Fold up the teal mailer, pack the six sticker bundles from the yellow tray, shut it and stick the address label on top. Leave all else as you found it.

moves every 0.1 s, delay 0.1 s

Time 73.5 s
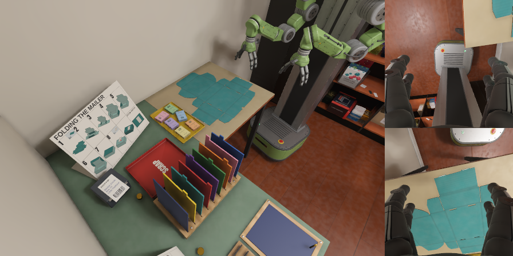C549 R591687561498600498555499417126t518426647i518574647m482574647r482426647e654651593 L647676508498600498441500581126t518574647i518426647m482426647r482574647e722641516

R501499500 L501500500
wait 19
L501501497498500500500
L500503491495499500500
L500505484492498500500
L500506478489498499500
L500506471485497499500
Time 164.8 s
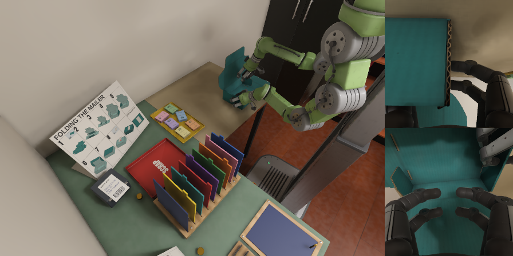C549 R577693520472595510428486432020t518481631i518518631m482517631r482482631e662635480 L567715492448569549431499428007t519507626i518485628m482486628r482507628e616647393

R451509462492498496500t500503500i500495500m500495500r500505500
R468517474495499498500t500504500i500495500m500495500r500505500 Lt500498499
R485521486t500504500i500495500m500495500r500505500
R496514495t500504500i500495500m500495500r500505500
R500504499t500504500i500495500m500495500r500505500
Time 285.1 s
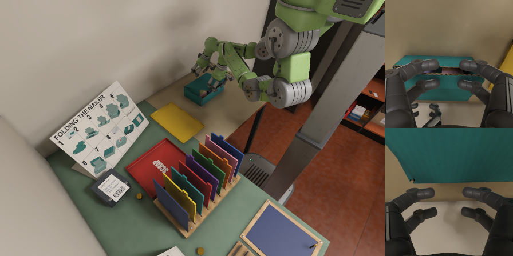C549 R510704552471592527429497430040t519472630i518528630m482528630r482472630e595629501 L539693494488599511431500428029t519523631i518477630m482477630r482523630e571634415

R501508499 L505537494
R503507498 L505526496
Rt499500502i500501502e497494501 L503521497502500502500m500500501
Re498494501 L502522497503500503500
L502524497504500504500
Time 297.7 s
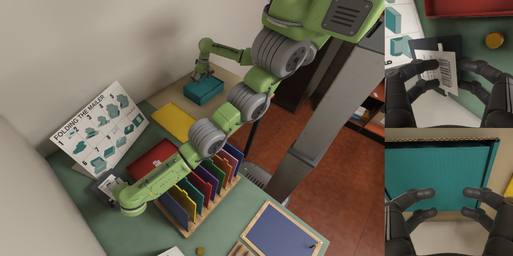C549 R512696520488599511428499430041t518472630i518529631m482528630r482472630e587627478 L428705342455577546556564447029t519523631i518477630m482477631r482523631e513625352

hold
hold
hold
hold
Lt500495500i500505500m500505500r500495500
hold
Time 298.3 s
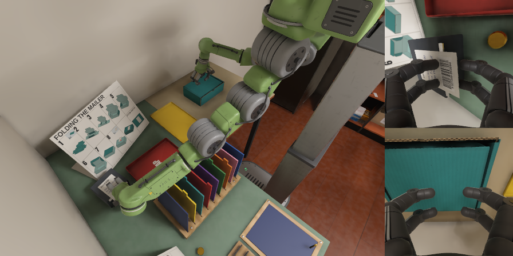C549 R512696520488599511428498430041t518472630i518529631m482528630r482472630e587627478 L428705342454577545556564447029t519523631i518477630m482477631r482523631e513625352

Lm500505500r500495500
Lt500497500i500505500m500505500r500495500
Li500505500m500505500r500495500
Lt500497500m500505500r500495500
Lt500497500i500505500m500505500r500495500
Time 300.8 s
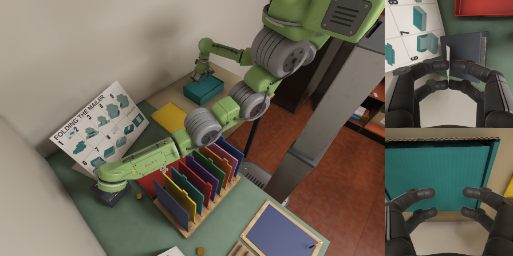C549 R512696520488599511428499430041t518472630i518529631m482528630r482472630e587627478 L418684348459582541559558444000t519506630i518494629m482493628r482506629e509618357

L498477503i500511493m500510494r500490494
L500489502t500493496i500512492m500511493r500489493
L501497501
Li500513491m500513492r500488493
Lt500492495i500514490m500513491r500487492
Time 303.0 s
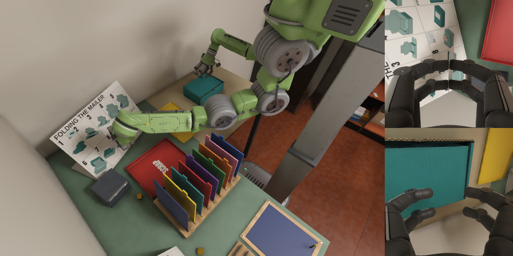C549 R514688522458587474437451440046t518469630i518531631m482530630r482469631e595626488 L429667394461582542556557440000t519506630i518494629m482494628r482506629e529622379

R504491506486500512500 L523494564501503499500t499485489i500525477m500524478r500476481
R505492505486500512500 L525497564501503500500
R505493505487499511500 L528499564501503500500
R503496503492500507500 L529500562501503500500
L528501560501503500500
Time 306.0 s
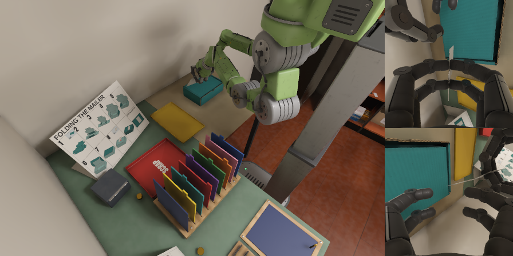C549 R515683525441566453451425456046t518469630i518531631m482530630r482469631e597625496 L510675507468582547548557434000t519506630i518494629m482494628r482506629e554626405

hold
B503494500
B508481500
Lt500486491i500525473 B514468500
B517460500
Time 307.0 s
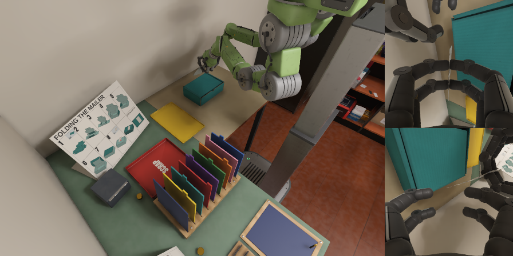C549 R525684551441565453451424456046t518469630i518531631m482530630r482469631e606625520 L520676534468582547548557433000t519506630i518494628m482494628r482506629e563626429

hold
R500498497
hold
hold
hold
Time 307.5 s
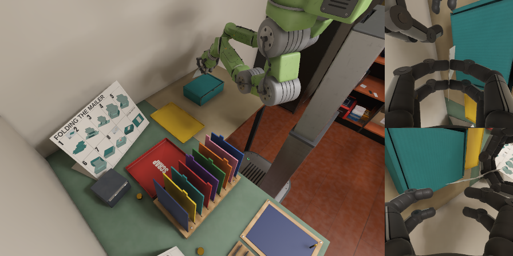C549 R523683548441566453451425455046t518469630i518531631m482530630r482469631e606625520 L519675530468582548548557434000t519506630i518494628m482494628r482506629e562626428

hold
hold
Lt500486492m500525476r500477483
L500500497
L501509498
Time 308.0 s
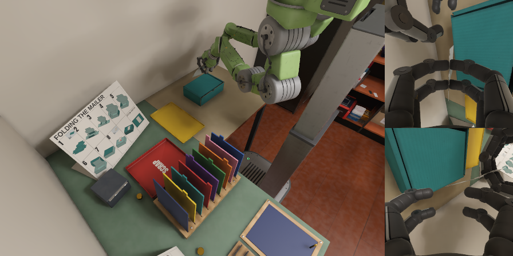C549 R524683548441566453451425455046t518469630i518531631m482530630r482469631e606625520 L519675531468582548548557434000t519506630i518494628m482494628r482506629e563626429

L502519498
L503524497
L505525496501500500500
L507522492
R499499497 L509522489m500524478r500475480
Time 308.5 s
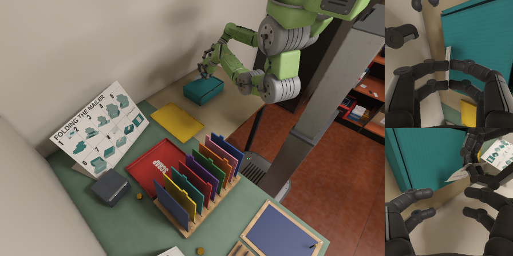C549 R524683549441566453451425456046t518469630i518531631m482530630r482469631e606625520 L521688529468582548548557434000t519506631i518495627m482495627r482506629e564630426

R493502490 L510520488i500524475r500475479
R486506482 L511519489
R479509475 L511518489i500524476
R475510472 L509516490
R474511470 L505509494
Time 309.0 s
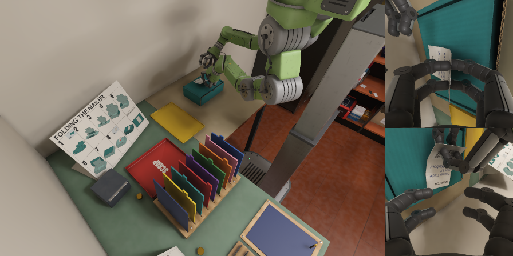C549 R516687540442566453451425456046t518469630i518531631m482530630r482469631e604626517 L526697524468582548548558434000t519506631i518495627m482495627r482506629e566633422

R476511471
R481513478 L501500499
R488516485
R495516492
R499515497
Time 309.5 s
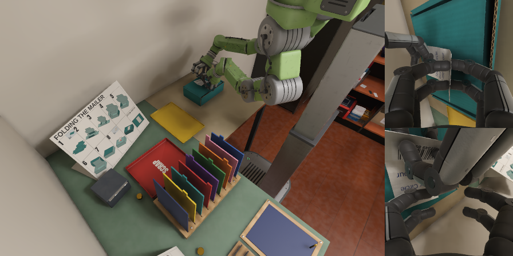C549 R506695529442566453451425456046t518469630i518531631m482530630r482469631e598628513 L527699523468582548548558434000t519506631i518495627m482495627r482507629e566633421

R501509499 Lt500485490r500474478
hold
R501504498500499500500t500495501
Rt500494502
hold
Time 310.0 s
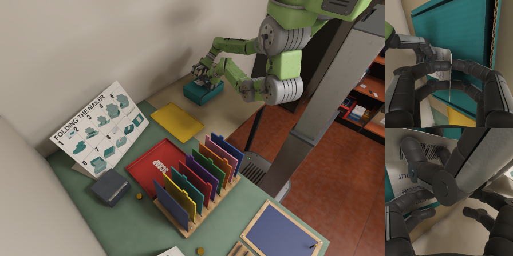C549 R506697529442567453450426455042t518473629i518531631m482530630r482469631e596627514 L527699523468582548548558434000t519506631i518495627m482495627r482507629e566633421

Rt500493503 Lt499488493i500519484m500519485r500479484
Rt500492502 Lt500496497i500508495m500508495r500492495
Rt500492502 L501498499t500501500i500501500m500501500r500499500
R502504498t500491502 L501497499t500501500i500499500m500499500r500501500
L501496499t500502500i500498500m500498500r500502500
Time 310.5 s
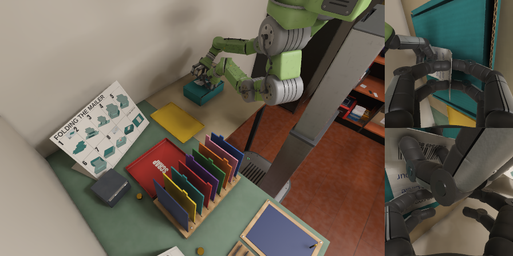C549 R505697529442567454450426455043t519472630i518531631m482530630r482469631e596627514 L527699523468582548548558434000t519508632i518495628m482494628r482507630e566633421

Rt500491503 L501496499t500502500i500497500m500497500r500503500
Rt500491503 L502496498t500507500i500494501m500494501r500506500
L502495498t500513499i500487502m500488502r500513499
Rt500490502 Lt500519496i500483502m500483502r500519498
Lt500523496i500480502m500481502r500524497
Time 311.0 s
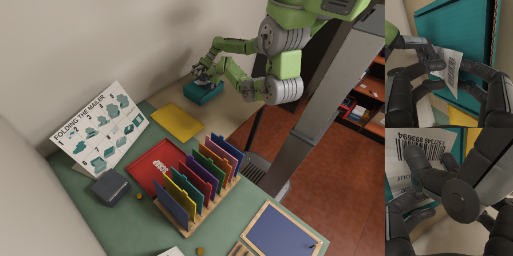C549 R505697529443568454449426455044t519471630i518531631m482530630r482469631e596628514 L527697523468582548548558434018t519519633i518485629m482485629r482517631e566633421

Rt499490502 L502497497t500523497i500483504m500484504r500524499
Rt499490502 Lt499517499i500490503m500490503r500520500
Li500495502r500513501
Lt499505500r500507501
Lt500501500r500502500
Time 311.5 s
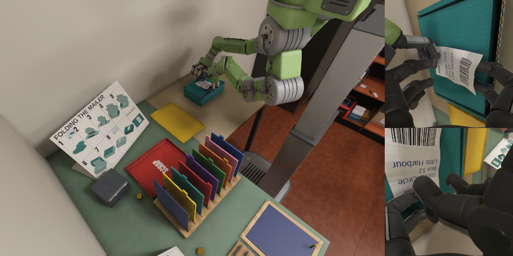C549 R505696529443568454449427455046t518469630i518531631m482530630r482469631e596627514 L527696523468581549548558434062t518544631i518467633m482467633r482543632e566633421

L501500497499500499500t501492502r500500501
Rt500492501 Lt501490502r500493501
L502499498t500491501r500490501
L508497492
Rt500493502 L512496485t500498500r500495500
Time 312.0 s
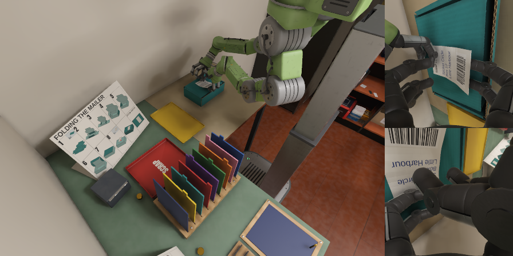C549 R505696529443568454450426455046t518469630i518531631m482530630r482469631e596627514 L529696521469582548549557434052t518534633i518466633m482467633r482537633e567632418

Rt500493502 L513495480
Rt500494502 L506491477
L491486472
L473481472
Rt500494502 L458478479
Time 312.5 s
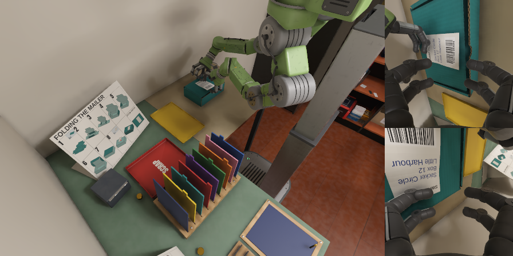C549 R505696529443568454450426455046t518469630i518531631m482530630r482469631e596627514 L529691509469582548548557434052t519534633i518466633m482467633r482535633e570631408

Rt500495502 L447477486
L443477490
L443478492
Rt500495502 L443477493
L448478493
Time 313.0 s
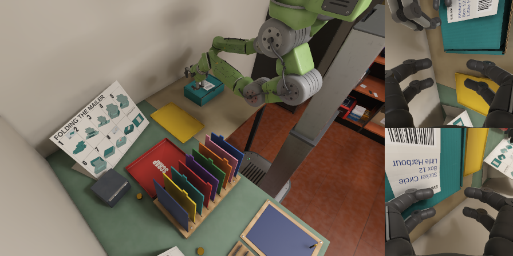C549 R506697529443568454450426454045t518470630i518531631m482530630r482469631e596627514 L500678502469582548548557434052t519534633i518466633m482466633r482535633e567628411

L459482493
L471488495
L486495498
Rt500495502 L497498499
hold
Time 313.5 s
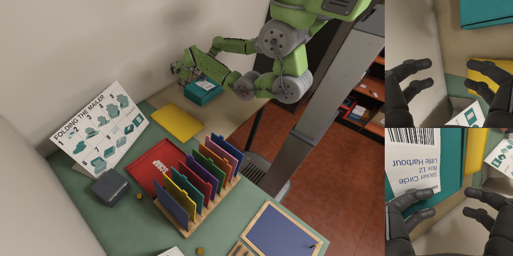C549 R506697529443568454450427454045t518470630i518531631m482530630r482469631e596627514 L483672499469582548549557434052t519534633i518466633m482466633r482535633e558626418

L501500500
hold
hold
L501500501
L501501502
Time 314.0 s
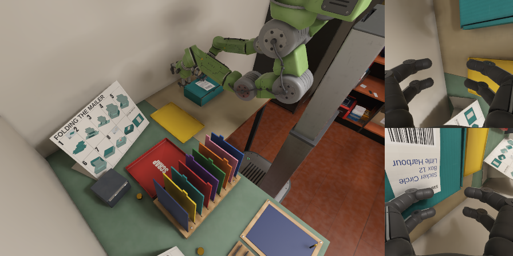C549 R506697529443568454450427454045t518470631i518531631m482530630r482469631e596627514 L484672499468582548548557434052t519534633i518466633m482466633r482535633e558626418

L501501502
hold
hold
R503494497501500499500t500500501i500498500m500499500r500502500
R505485497505500495500t500504500i500495500m500495500r500505500
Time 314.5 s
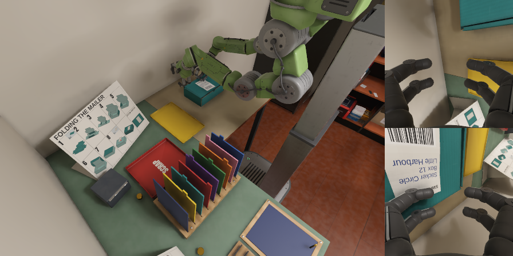C549 R506697529443568454449427454045t518470631i518531631m482530630r482469631e596627514 L484672500468582548548557434052t519534633i518466633m482466633r482535633e558626418

R507489497513499487500t500504499
R511502496520498479500t500504499i500496500r500504500
R512509497523499475500t500501499i500498499r500502499
R512511498524499474500t500504499i500494498m500494498r500506498
R511513498523499475500t500499500i500499500m500499500r500501500
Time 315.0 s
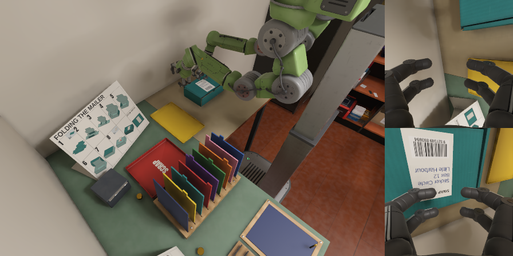C549 R512698528476596483431471434034t518475630i518524630m482525630r482476630e593625504 L484672500468582548549557434052t519534633i518466633m482466633r482535633e558626418

R509515499521500478500t500502500i500494499m500494499r500505499 L500500500
R506518500513500487500t500500501i500502501m500502501r500498501
R503518500505500495500
R503511500
R503501499
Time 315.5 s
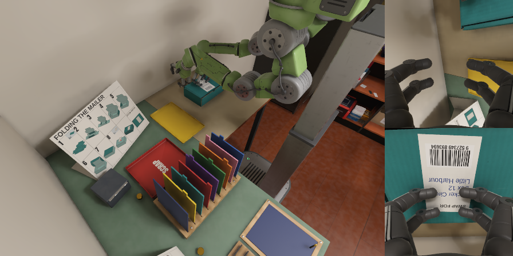C549 R515707529497600503427500431032t518476630i518524630m482524630r482477630e585622501 L484672500469582548549557434052t519534633i518466633m482466633r482535633e558626418

R508494493t500499500r500498501
R513488487m500501501
R521490479
R528499474
R522509481
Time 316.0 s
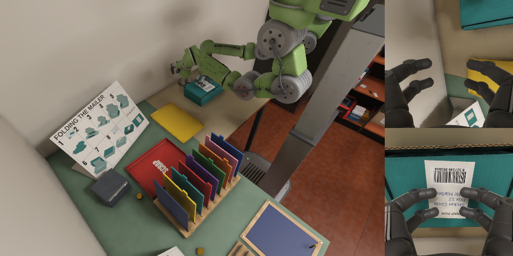C549 R522704522497600503428500431034t518475630i518525630m482525631r482475631e593626496 L484672500469582548549557434052t519534633i518466633m482466633r482535633e558626418

R510514492
R503510498
R500504500
hold
Rr500500501
